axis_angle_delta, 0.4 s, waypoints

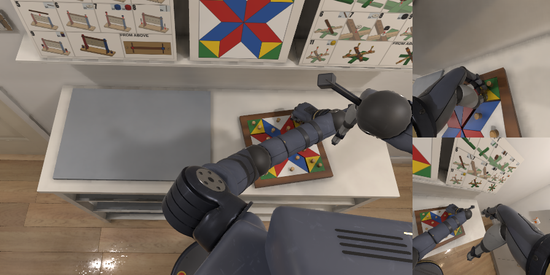R 433 86 465, 0 0 -100, 100 0 0, 96, tips 15 -12 123, 21 106 124, 4 106 125, -13 107 122, -28 104 102. L 640 190 38, 0 0 -100, -36 -93 0, 6, tips 15 -36 124, 24 -58 125, 6 -56 125, -10 -41 63, -21 -39 57. Base. Camera -24 141 1057, 33 25 -91, 65 -76 3

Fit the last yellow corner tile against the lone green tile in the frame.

right position: 0.0 0.0 0.0
left position: 0.0 0.0 0.0; gripper: 1.1; thumb: 0.0 0.3 0.0; index: 0.0 -0.3 0.0; middle: 0.0 -0.3 0.0; ring: 0.0 0.0 0.0; little: 0.0 0.0 0.1
base: 0.0 0.0 0.0
